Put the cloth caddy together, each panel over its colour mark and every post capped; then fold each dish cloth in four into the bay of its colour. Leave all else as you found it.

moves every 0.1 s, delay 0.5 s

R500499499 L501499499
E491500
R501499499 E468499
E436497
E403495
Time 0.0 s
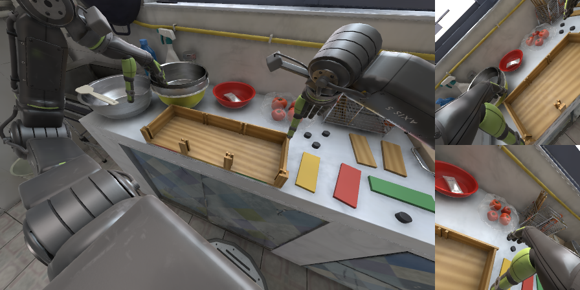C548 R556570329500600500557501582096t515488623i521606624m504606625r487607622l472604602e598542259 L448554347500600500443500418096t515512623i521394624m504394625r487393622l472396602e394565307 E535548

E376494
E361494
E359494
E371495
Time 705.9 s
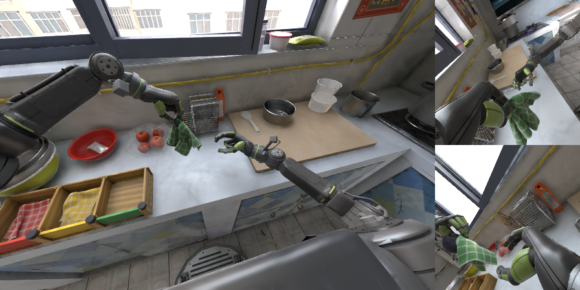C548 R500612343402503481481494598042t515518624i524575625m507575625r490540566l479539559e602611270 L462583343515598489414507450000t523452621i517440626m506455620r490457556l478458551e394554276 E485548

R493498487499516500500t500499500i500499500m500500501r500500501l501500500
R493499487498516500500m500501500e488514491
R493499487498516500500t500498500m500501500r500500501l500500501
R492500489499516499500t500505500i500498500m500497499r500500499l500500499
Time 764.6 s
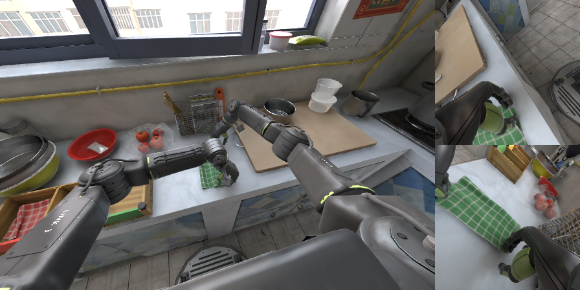C548 R502647377513599506404514477029t514525624i523568625m507569626r490540566l479539559e554584318 L505647320467594491411466470022t515472625i523434625m506435625r490460566l478461559e431585287 E485548

R498497502503500501500
R499498501i500501500m500499500
R500499500i500501500 Li500499501
hold
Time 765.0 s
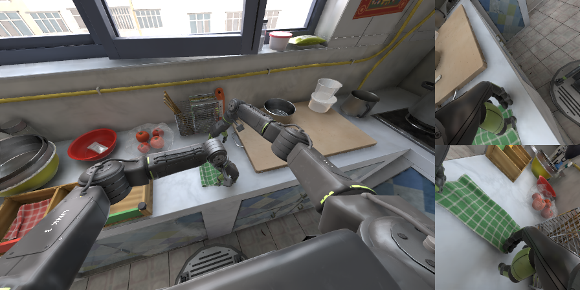C548 R501646379512599510404514478029t514525624i523568625m507569625r490540566l479539559e554584318 L505647320467594491411466470022t515472625i524434625m506434625r490460566l478461559e431585287 E485548

hold
hold
hold
hold
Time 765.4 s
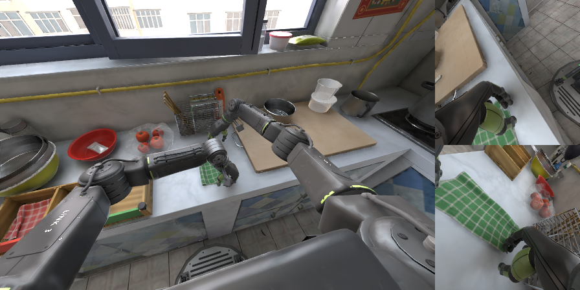C548 R501645381511598513403514478029t514525624i524568625m507569625r490540566l479539559e554584318 L505648320467594491411466470022t515472625i524434625m506434625r490460566l478461559e431586287 E485548

Li500498500
hold
hold
L499499499
L499497499
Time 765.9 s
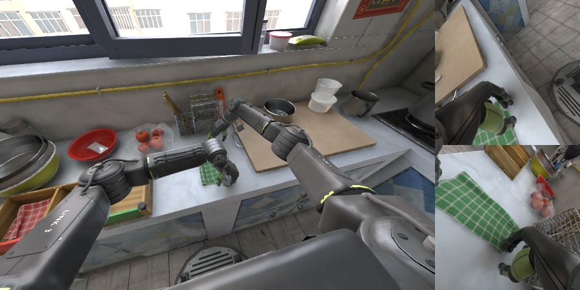C548 R501645381511598513403514478029t514525624i524569625m507569625r490540566l479539559e554584318 L505647320467594491411466470022t515472625i524435626m506434625r490460566l478461559e431585287 E485548

L499493501500500499500
L499491503500500498500
L499492504502499496500i500501500
L499493506503498494500
L499495507503497491500
L500496508503497490500
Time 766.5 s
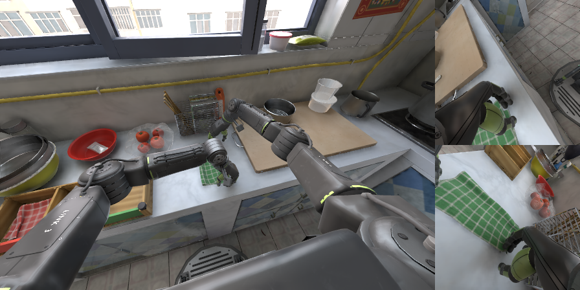C548 R501645381511599513403514478029t514525624i524569625m507569625r490540566l479539559e554584318 L505647320468594491411466470023t515472625i524433625m506434625r490460566l478461559e431585287 E485548

L499499509503497490500
L499500509503496491500
L499501509503496491500
L499502508503496491500
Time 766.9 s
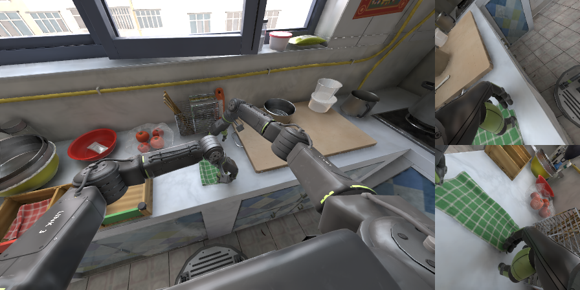C548 R501645381511598513403514478029t514525624i524569625m507569625r490540566l479539559e554584318 L505644323476597493409475467023t515472625i524434625m506434625r490460566l478461559e427586286 E485548

L499503508503496492500
L499504505503497493500
L499504502
L499505500
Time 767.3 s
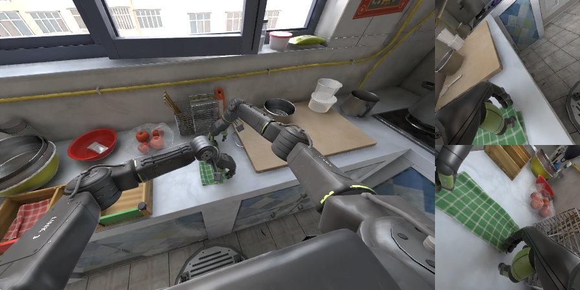C548 R501645381511599513403514478029t514525624i524569625m507569625r490540566l479539559e554584318 L506644327490599496408490461023t515472625i524434625m506434625r490460566l478461559e423589283 E485548

L500505499
L500505498
L499504498
L499502498
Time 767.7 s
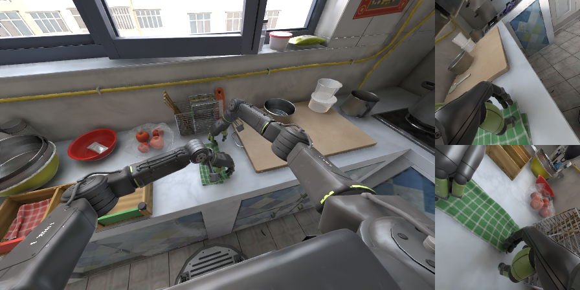C548 R501645381511598513403514478029t514525624i524569625m507569625r490540566l479539559e554584318 L506647331500600500410500457023t515472625i524434625m506434625r490460566l478461559e421593280 E485548

L499502498
hold
Lt500501500
hold
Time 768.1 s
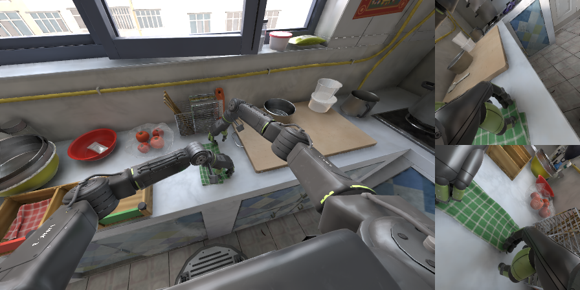C548 R501645381511598513403514478029t514525624i524569625m507569625r490540566l479539559e554584318 L506649331500600500410500457023t515472625i524434625m506434625r490460566l478461559e421594280 E485548

Lt500499500i500501500m500501500
hold
L498502498t501493498i499504499m500503499r500500499
L497502498t501484496i499508498m500507498r500500497l501500498
L497502498t502476491i498511496m499511495
L497501498500500499500t503473488i498514495m499514494r500500497l501500497
L497499497t503480490i499511496m499511495r500500497
Lt503481491i499511496r500500497l501500498
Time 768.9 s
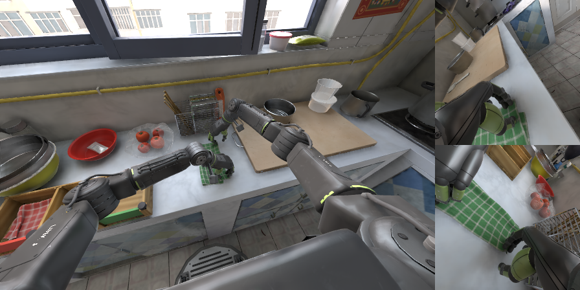C548 R501645381511598513403514478029t514525624i524569625m507569625r490540566l479539559e554584318 L506649331499600500410499457020t515470624i524436625m506435625r490460566l478461559e421594280 E485548

L498499497t503481491i498512496m500509496r500500497l500500498
L498499498t503480490i498513495m500510496r500500497l500500498
L497499498t503480490i498514495m500511496l500500498
Lt503479489i498515494m499511495r500499497l500499498
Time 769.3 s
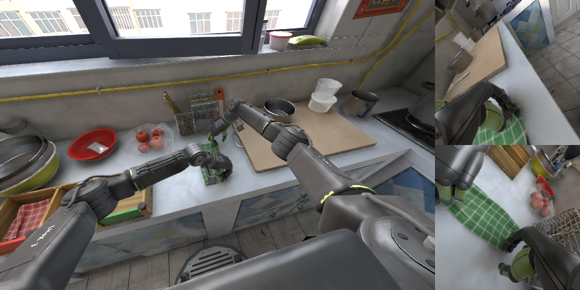C548 R501645381511599513403514478029t514525624i524569625m507569625r490540566l479539559e554584318 L505649330500600500410500457000t516455620i523442623m506444622r490460563l479461556e420594279 E485548

L498499498t503478489i497514495m499512495l500499498
L498499498
L497499498m500512494r500499499l500499499
Lt504476488i497515494m499513494
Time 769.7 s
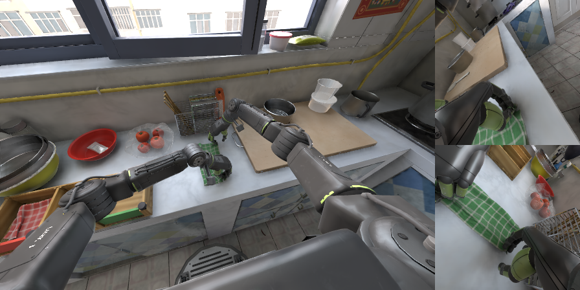C548 R501645381511598513403514478029t514525624i524569625m507569625r490540566l479539559e554584318 L504649330500600500410500457000t516454620i524444624m506445623r490460559l479461553e419595279 E485548

Lr500499499l500499499
Lr500499499
Lt504476487m502513493
Lr499499499
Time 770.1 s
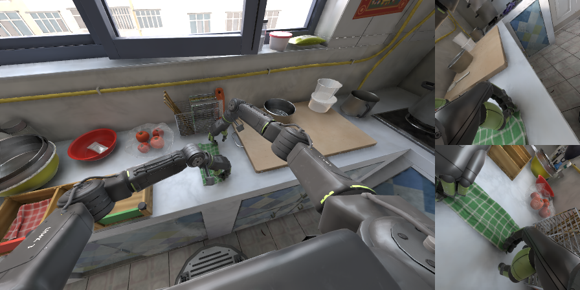C548 R501645381511599513403514478029t514525624i524569625m507569625r490540566l479539559e554584318 L503649329500600500410500457000t516454621i524445624m506445623r490459557l478459552e418595279 E485548

Lt504476487m501514493
Li494514494
Lt502475487
hold
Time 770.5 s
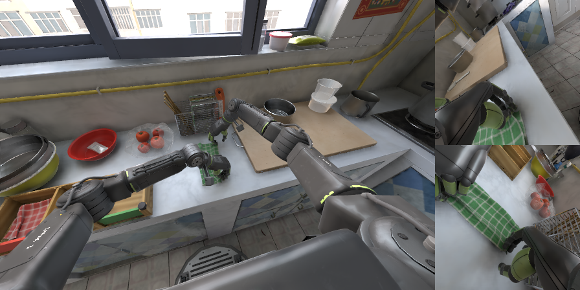C548 R501645381511598513403514478029t514525624i524569625m507569625r490540566l479539559e554584318 L503649329500600500410500457000t515454621i526447624m504446624r490458556l478458551e418595279 E485548

Lt502475486i495515493
Lt502475486i495516493m496515492
hold
Lt502474486
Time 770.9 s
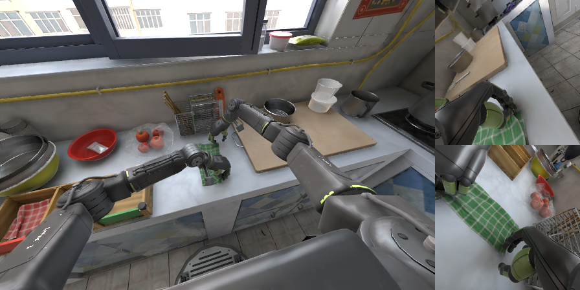C548 R501645381511598513403514478029t514525624i524569625m507569625r490540566l479539559e554584318 L503649329500600500410500457000t517454621i525446625m508446624r489457556l478458551e418594279 E485548

R499497498 L499499498
R499496498 L499497498500501500500
R499494498 L498494498500502500500
R499493498499500500500 L497491498500503500500
R499491498498500499500 L497489498500503500500
R498490497 L497488497500503500500
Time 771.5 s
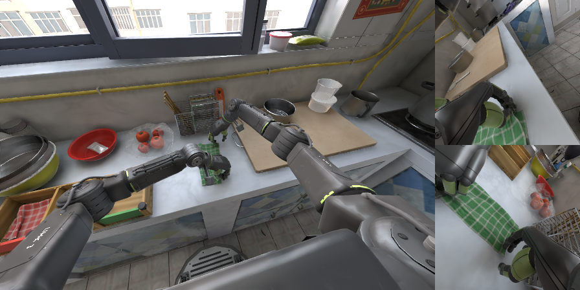C548 R501645381511598513403514478029t514525624i524569625m507569625r490540566l479539559e554584318 L503649329500600500410500457000t518454622i526446625m509446625r489457556l478458551e418594279 E485548

R498491497499500499500 L496489497500504500500
R498492497498501500500 L495489496500505500500m496516491
R496491497498501500500 L494490496500505500500e494492502
R495491497498501500500 L493490495500505500500
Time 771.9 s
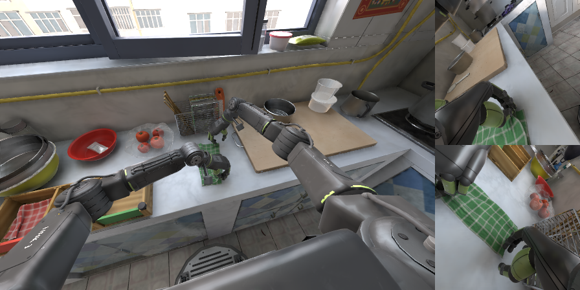C548 R501643381511599512403513478029t514525624i524569625m507569625r490540566l479539559e554583319 L502646329500600500408500460000t518453622i527446625m509446625r489457556l478458551e417593279 E485548

R495491496499502499500 L493489495500505500500t503473485i494516493
R496491495499503499500 L493489495500506500500
R496490495498502500500 L493490495500506500500
R495490495498502500500 L494490495500505500500
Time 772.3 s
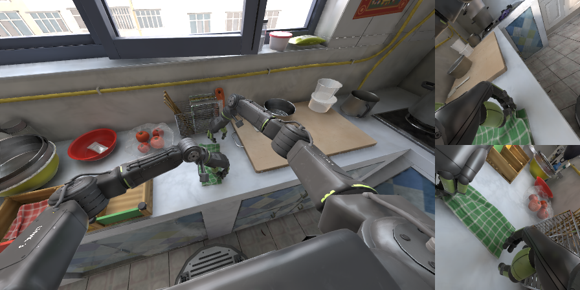C548 R500639380512599509403514478029t514525624i524569625m507569625r490540566l479539559e553581319 L500641328500600500406500467000t516453622i526447625m505446625r489457556l478458551e414590279 E485548

R495491495498502499500 L494490496500505500500i492514494
R496492496 L494491496500505500500
R497493497499501500500 L495494496500504500500i494515493
R498495498 L497496497i497517492
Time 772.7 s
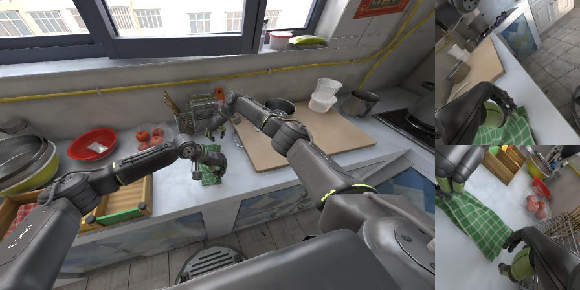C548 R498636379513599507403514481029t514525624i524569625m507569625r490540566l479539559e554580320 L498638326500600500403500474000t516454622i527448625m505447625r489457556l478458551e412588279 E485548

R499497498500501500500
L500498499
hold
hold
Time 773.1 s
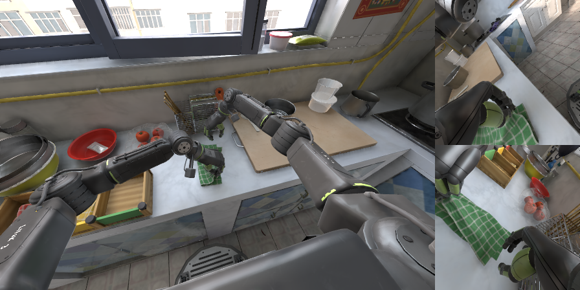C548 R496633377514599504403514483029t514525624i524569625m507569625r490540566l479539559e553579320 L496634325500600500402500481000t514453622i522446626m504447624r489457556l478458551e410586279 E485548

hold
hold
R501498498499502501500e501497501
R501498498499505501500 L499499498501500500500
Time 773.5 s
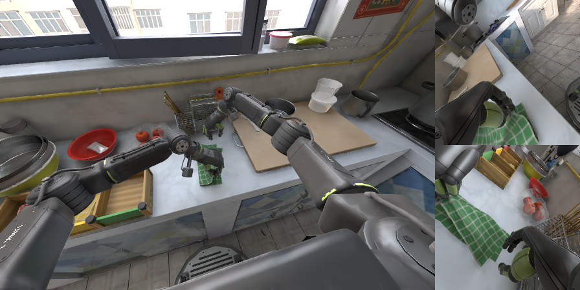C548 R496633377514599504402514484029t514525624i524569625m507569625r490540566l479539559e553579320 L495634324500600500402500482000t515453622i524446626m504447624r489457556l478458551e410586279 E485548

R502499498499508502500 L499499498502500499500
R503500497497512503500 L499499498503500498500
R504500497497515503500 L499499499503500498500
R504500497497515503500 L499499499503500499500
R504500497497515504500 L500499498504500499500
R504499497496516504500 L500499498504500499500
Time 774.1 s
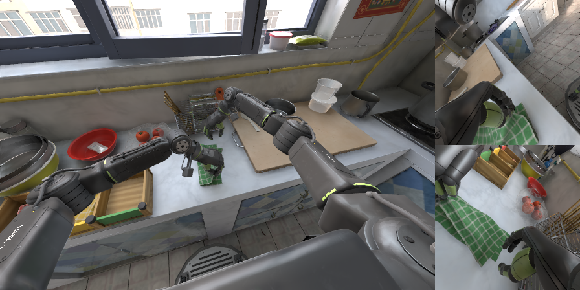C549 R496632377513599502402513488029t514525624i524569625m507569625r490540566l479539559e556579320 L495634324500600501402500482000t515453622i524446626m504447624r489457556l478458551e409586279 E485548

R504500497496516504500 L499499498503499498500
R504499497497515504500 L499499498503499498500
R504500497497515503500 L499499498503500498500
R504499497497516503500 L499499498504500499500
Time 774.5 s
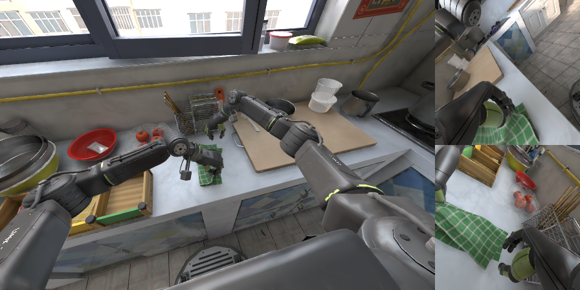C548 R498633376508600495401508509029t514525624i524569625m507569625r490540566l479539559e563582318 L495634324502600505402503482000t515453622i524446626m504447624r489457556l478458551e407587277 E485548

R504500497497516504500 L499499498504500499500
R504500497497515504500e513502495 L499499498503500499500
R504501497496515504500 L499499499503500499500
R504500497496516504500 L499499499504499498500
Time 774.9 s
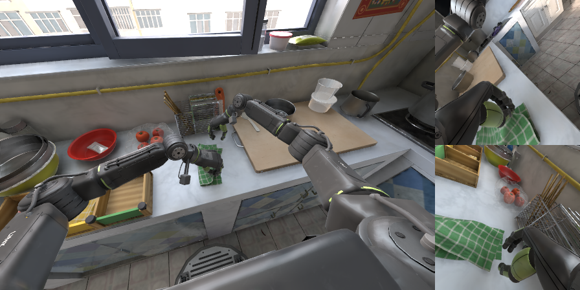C548 R499633375499599488406503534029t514525624i524569625m507569625r490540566l479539559e570585316 L495634324505599510402507481000t515453622i524446626m504447624r489457556l478458551e406588276 E485548

R504500496497516503500 L499500498504499498500
R502500496498515503500 L499499498503500498500
R502501495499515504500t501508498i499497499m500497499r500500499 L499499498503500499500
R501503494499516504500t501503500i500497500m500498500r500501500 L499499498504500499500
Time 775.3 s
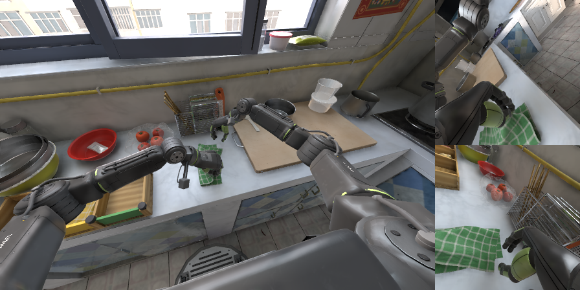C548 R501634374490598484417501555029t514525624i524569625m507569625r490540566l479539559e576587313 L495634324506599515402509482000t515453622i524446626m504447624r489457556l478458551e404589274 E485548

R501503495499516503500t501510498i499496499m499496499r500500499l500500499 L499500498504500498500
R500503494500516503500t500498501i500500501m500500501r500500501l501500500 L499499499503499498500
R500503494500516504500t501507498i500497499m500497499r500500499l500500499 L499499499503499499500
R500503494500516504500t500496501i501502501m500502501r500500501l500500501 L500499498504500499500
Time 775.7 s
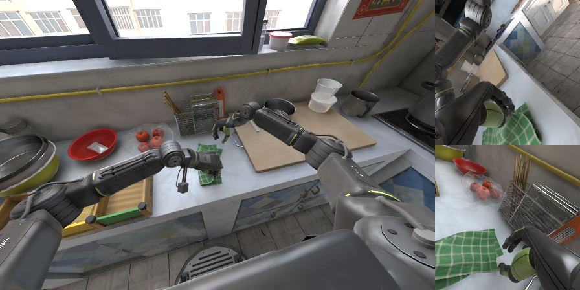C548 R502635373483597484429499571029t514525624i524569625m507569625r490540566l479539559e582589310 L495634324509598520403512481000t515453622i524446626m504447624r489457556l478458551e403590272 E485548

R500503494500516503500t500496501i500501500m500501500 L499500498504500498500
R499503494500516503500m500501501 L499499498503500498500
R499503494501516504500 L499499499503500499500
R499504494501516504500e500510493 L499499499504499499500
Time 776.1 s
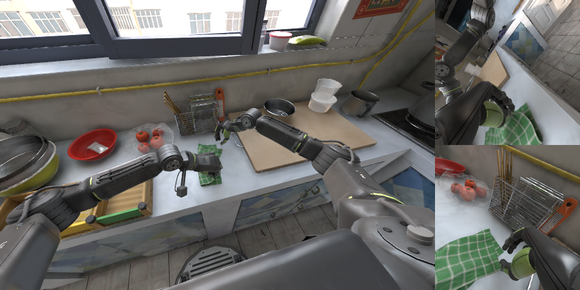C548 R502636371474596488449496586020t515531623i523566625m506566625r490540566l479539559e586591306 L494634324510596525403515481000t515453622i524446626m504447624r489457556l478458551e401592270 E485548

R500504494500515503500 L499500498504499498500
R500504494500514503500 L500500498503500498500
R499506495500512503500 L500499499503500499500
R498508496500508502500 L499499498504500499500
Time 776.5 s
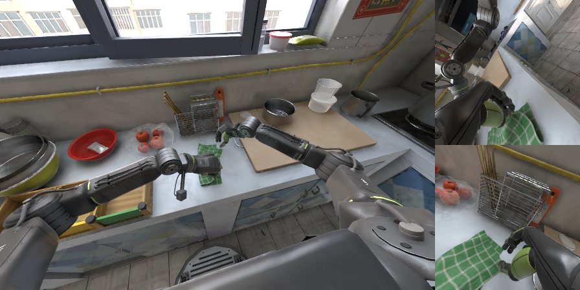C548 R502638370467594495471494595024t515528624i523566625m506566625r490540567l478539560e587596302 L494634324512595529403518482000t515453622i524446626m504447624r489457556l478458551e400593269 E485548

R498510497500504501500 L499499498503499498500
R499510498 L499500498503499498500
R499507498 L500499499
R499503498 L500499499502500500500
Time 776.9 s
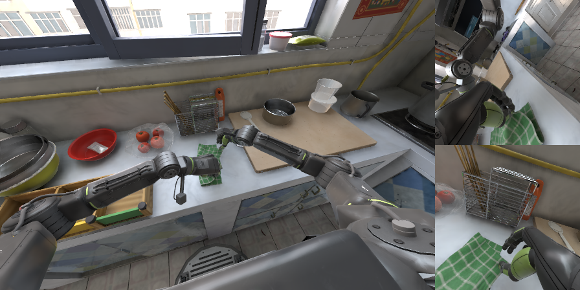C548 R502641368461592505494493600024t515528624i523566625m506566625r490540567l478539560e587601299 L494634324514593535404521482000t515453622i524446626m504447624r489457556l478458551e399595267 E485548

hold
hold
hold
R500500497500502501500
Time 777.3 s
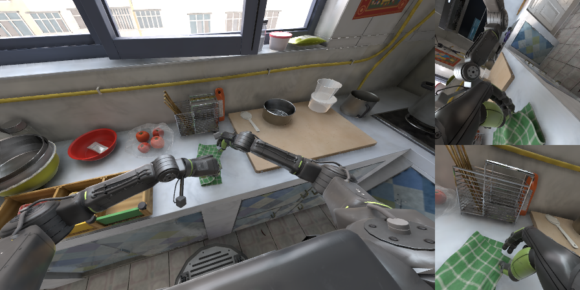C548 R501645367461592506498493600024t515528624i523566625m506566625r490540567l478539560e586603298 L494634324516591539404524482000t515453622i524446626m504447624r489457556l478458551e399596265 E485548

R500501494501503501500
R500503491501504502500
R500503491501505503500
R500504492501504503500
R500504494501503502500
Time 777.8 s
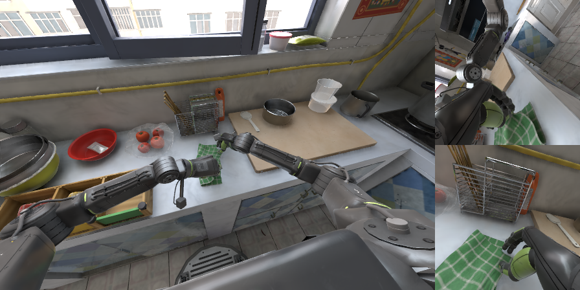C548 R501645367461592506498493600024t515528624i523566625m506566625r490540567l478539560e586604297 L494634324516590540404524483000t515453622i524446626m504447624r489457556l478458551e399596265 E485548

R499504497
R499503499
R500503499
hold
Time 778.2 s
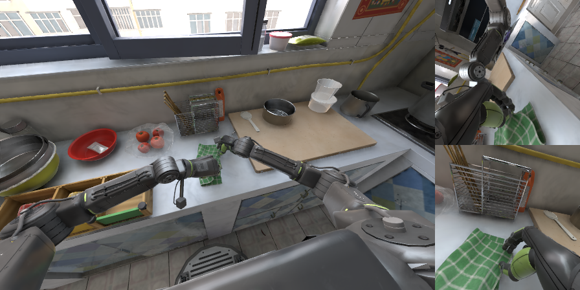C548 R501647364458590510505492600024t515528624i523566625m506566625r490540567l478539560e586607294 L494634324515590540404524483000t515453622i524446626m504447624r489457556l478458551e399596265 E485548

hold
R500502498t500504499m500498499r500500499
R500502497t500512497i500496499m500495498r500500498l500500498
R500501496t501523493i499490497m499489496r500500497l501500497
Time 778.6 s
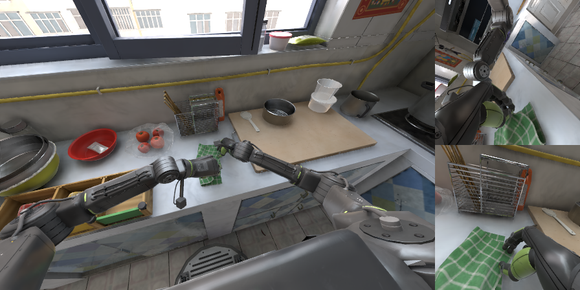C548 R501649364457589511507491599024t516528624i523566625m506566625r490540567l478539560e586608293 L494634324515591540404524483000t515453622i524446626m504447624r489457556l478458551e399596265 E485548

R500501496t503530487i498485495m499485494r500500497
R500500497i498487496m499488495r500500497l501501497
R500499497t501510496i499493499m500494499r500500497
R500499497t500505499i500495499m500497500r500500497l501500498
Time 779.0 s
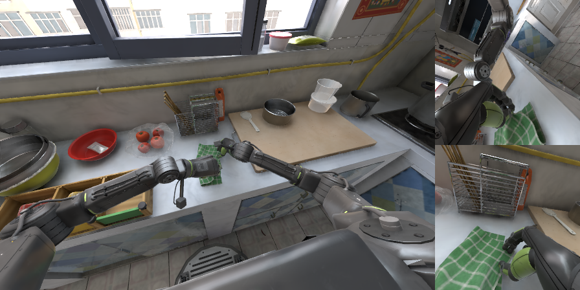C548 R501649363457589511507491599014t516535622i523564624m506563624r490540565l478539559e586608293 L494634324515590540404524483000t515453622i524446626m504447624r489457556l478458551e399596265 E485548

R500499497t499500501i500497500m500499501r500500497l500500498
R499499497t499504499i500495499m500496499l500500498
R499499497t499508497i499493498m500493498r500501497l500500498
R499499497t500512495i499492497m500491497l500501498
